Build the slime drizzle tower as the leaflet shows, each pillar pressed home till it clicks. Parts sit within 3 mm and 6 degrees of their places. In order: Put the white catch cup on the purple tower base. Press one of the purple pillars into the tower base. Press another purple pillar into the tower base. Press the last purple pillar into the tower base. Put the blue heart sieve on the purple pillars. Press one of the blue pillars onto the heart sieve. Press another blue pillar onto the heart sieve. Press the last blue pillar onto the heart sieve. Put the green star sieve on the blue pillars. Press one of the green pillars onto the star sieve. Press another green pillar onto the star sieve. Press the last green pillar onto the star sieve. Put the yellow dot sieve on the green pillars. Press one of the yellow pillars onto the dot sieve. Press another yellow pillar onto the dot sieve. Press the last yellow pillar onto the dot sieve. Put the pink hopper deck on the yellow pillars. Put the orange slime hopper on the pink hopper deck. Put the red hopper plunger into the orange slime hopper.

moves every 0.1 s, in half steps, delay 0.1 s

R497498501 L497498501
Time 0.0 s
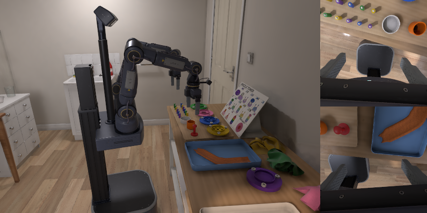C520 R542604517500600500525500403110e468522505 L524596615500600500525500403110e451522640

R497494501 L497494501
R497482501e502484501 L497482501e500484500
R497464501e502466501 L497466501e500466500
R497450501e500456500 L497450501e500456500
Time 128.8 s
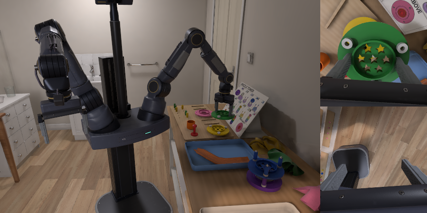C520 R421580402500600500413500450110e390499470 L596625548500600501570500428085e545509537

L517496384498494499500
L517494384498494499500
L515494385500494500500
L515496385500492500500
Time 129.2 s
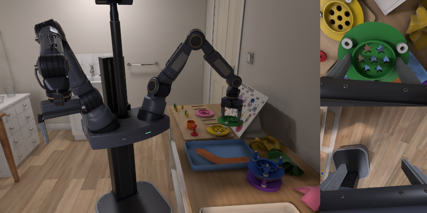C520 R421580402500600500413500450110e390499470 L600625524500600501573500432085e544511525

L515496385498492499500
L516496387498494499500
L518496388498494499500
L519496385500494500500e499540430
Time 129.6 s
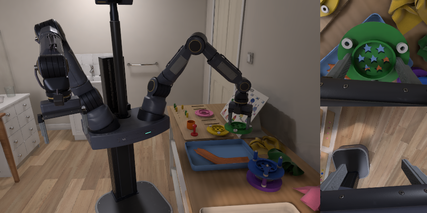C520 R421580402500600500413500450110e389499470 L604624499500600500577500436085e544516512

L518498386500492500500
L517498385498492499500
L517498385498494499500
L515496389498494499500
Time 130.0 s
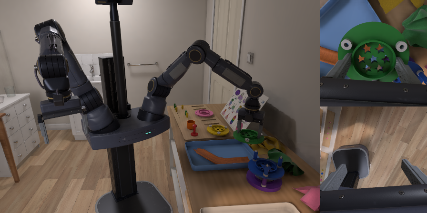C520 R421580402500600500413500450110e389499470 L607624475500600501580500440085e544526499

L514498386498494499500
L516498387498492499500
L519498393500492500500
L516504410
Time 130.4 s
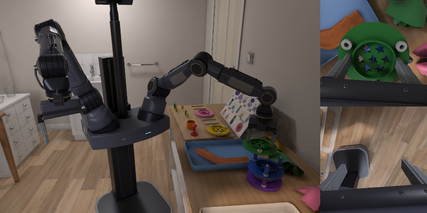C520 R421580402500600500413500450110e389499470 L611624451500600501583501444085e547541489

L511512432498496499500
L505508462
hold
hold
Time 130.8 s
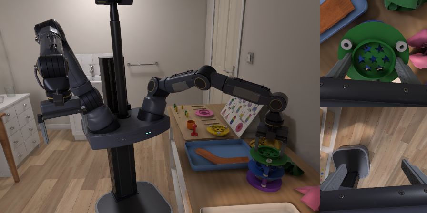C520 R421580402500600500413500450110e389499470 L612626441500600500584500446085e550551486

L499496502
hold
L499500502500502500500
L499504502500506500500
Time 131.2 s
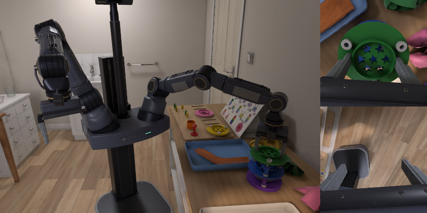C520 R421580402500600500413500450110e389499470 L612626441500600500584500446085e550551486

L497508501500510500500
L497510501500508500500
L496512503
hold
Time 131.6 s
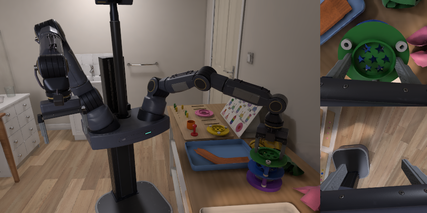C520 R421580402500600500413500450110e389499470 L612628441500600500581500441085e550552486

hold
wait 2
L499498502
L499500502
L497504501
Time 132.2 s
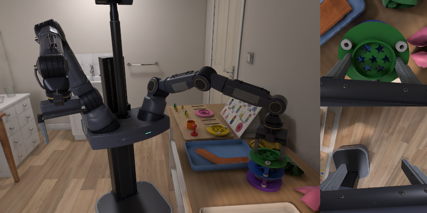C520 R421580402500600500413500450110e389499470 L612629441500600500581500441085e550552486

L497504501500500500514
L497502501500500500513
hold
hold
